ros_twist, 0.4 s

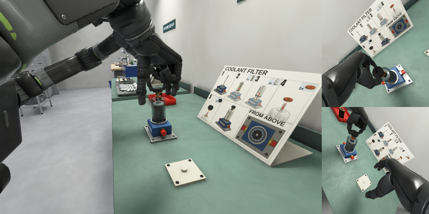R 540 -153 1089, 0 0 -100, 86 50 0, 83, tips 15 -3 125, 24 96 126, 6 96 125, -10 40 66, -21 39 60. L 607 91 1055, 0 0 -100, -100 0 0, 22, tips 16 -21 124, 15 -71 125, 6 -45 63, -10 -42 56, -22 -42 51. Camera 440 -516 1183, 27 91 -32, 96 -29 -3

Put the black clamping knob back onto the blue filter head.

right_twist: {linear: {x: 0.000, y: 0.000, z: 0.000}, angular: {x: 0.00, y: 0.00, z: 0.00}}
right_gripper: {position: 0.084}
right_thumb: {thumb_x: 0.000, thumb_y: 0.000, thumb_z: 0.000}
right_index: {index_x: 0.000, index_y: 0.000, index_z: 0.000}
right_middle: {middle_x: 0.000, middle_y: 0.000, middle_z: 0.000}
right_ring: {ring_x: 0.000, ring_y: 0.000, ring_z: 0.000}
right_little: {little_x: 0.000, little_y: 0.000, little_z: 0.000}
left_twist: {linear: {x: 0.000, y: 0.000, z: -0.009}, angular: {x: 0.00, y: 0.00, z: 0.00}}
left_gripper: {position: 0.007}
left_thumb: {thumb_x: 0.000, thumb_y: 0.000, thumb_z: 0.000}
left_index: {index_x: 0.000, index_y: 0.000, index_z: 0.000}
left_middle: {middle_x: 0.000, middle_y: 0.000, middle_z: 0.000}
left_ring: {ring_x: 0.000, ring_y: 0.000, ring_z: 0.000}
left_little: {little_x: 0.000, little_y: 0.000, little_z: 0.000}
